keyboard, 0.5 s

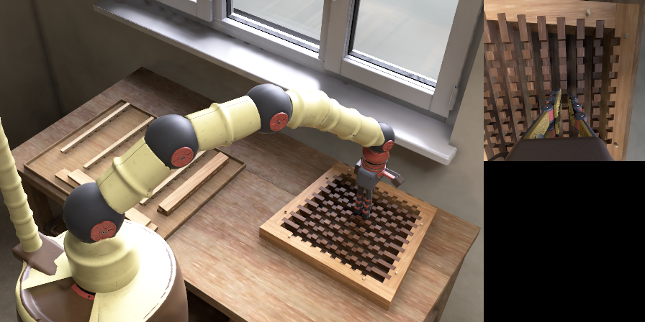R 365 1334 1226, 0 100 0, 61 0 80, 13. Base. Camera 1388, 0 68 73, 100 0 0

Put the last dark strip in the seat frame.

> f3 z10
